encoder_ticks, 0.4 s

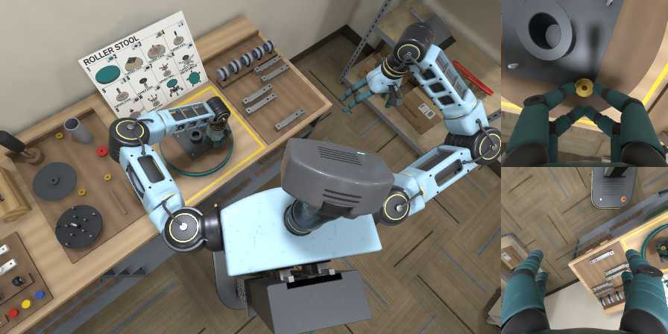R joints 116 71 -82 113 -68 115 138, 376 -304 1192, 0 0 -100, 0 100 0, 112, tips 19 -66 131, 19 66 131, -19 66 131, -19 -66 131. L joints 89 33 -114 96 -94 65 20, 463 126 854, 0 0 -100, 72 -70 0, 20, tips 19 18 131, 19 -18 131, -19 -7 127, -19 6 127. Torso joints 732. Base. Camera -24 165 1861, 33 -14 -93, -16 -98 9
3366,2857,1110,3338,1274,3359,3617,112,19,-66,131,19,66,131,-19,66,131,-19,-66,131,3059,2419,748,3136,982,2790,2273,20,19,18,131,19,-18,131,-19,-7,127,-19,6,127,732,0,0,2048

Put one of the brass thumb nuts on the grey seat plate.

3365,2854,1109,3335,1273,3359,3616,112,19,-66,131,19,66,131,-19,66,131,-19,-66,131,3050,2416,745,3130,974,2780,2275,5,19,8,128,19,-2,126,-19,-3,126,-19,3,126,732,0,0,2048
